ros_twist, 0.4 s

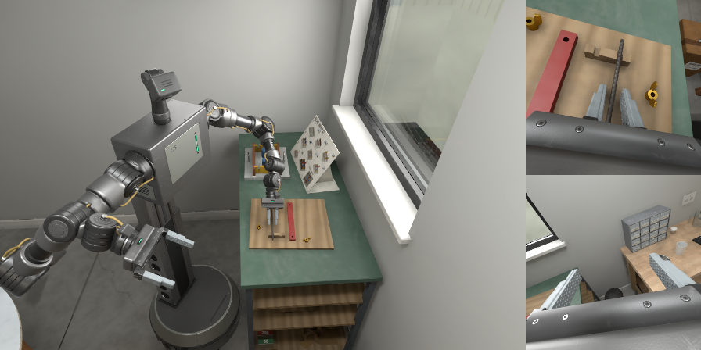R 460 -473 557, 93 21 -31, 21 -98 -1, 110. L 430 204 35, 28 -62 -73, -91 -41 0, 24. Base. Camera 853 -840 1229, -32 71 -62, 91 42 0

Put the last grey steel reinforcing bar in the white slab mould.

right_twist: {linear: {x: 0.000, y: 0.000, z: 0.000}, angular: {x: 0.00, y: 0.00, z: 0.00}}
right_gripper: {position: 0.110}
left_twist: {linear: {x: 0.000, y: 0.000, z: 0.000}, angular: {x: 0.00, y: 0.00, z: 0.00}}
left_gripper: {position: 0.000}
cmd_vel: {linear: {x: 0.000, y: 0.000}, angular: {z: 0.000}}
